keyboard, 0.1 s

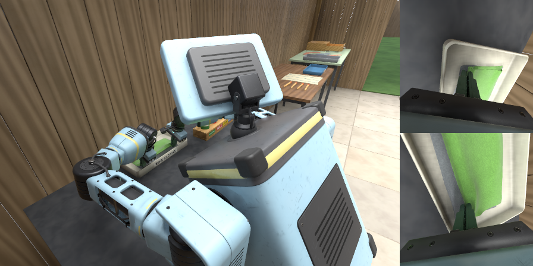R -164 619 935, -28 94 21, -72 -35 60, 2. L -294 618 772, -28 93 22, -72 -36 59, 2. Base. Camera 646, -1 51 86, 100 3 0

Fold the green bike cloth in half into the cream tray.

R> z17 L> z17
